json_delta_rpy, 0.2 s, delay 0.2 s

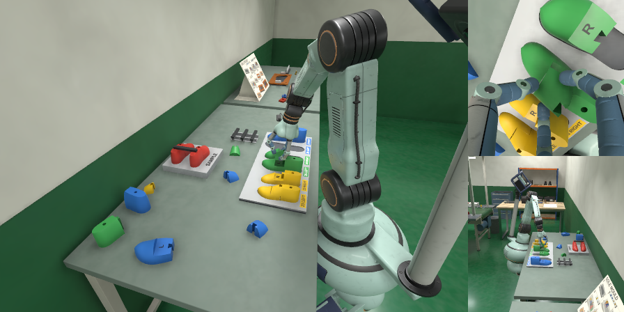R 2 -340 84, 15 -11 -98, -81 55 -19, 36, tips 0 -19 144, 27 12 146, -28 12 146. Base. Camera 425 396 598, -25 -81 -54, -95 30 -1

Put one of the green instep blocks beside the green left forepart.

{"arm": {"position": {"x": -0.7, "y": 0.4, "z": -4.5}, "grip": 0.15}}
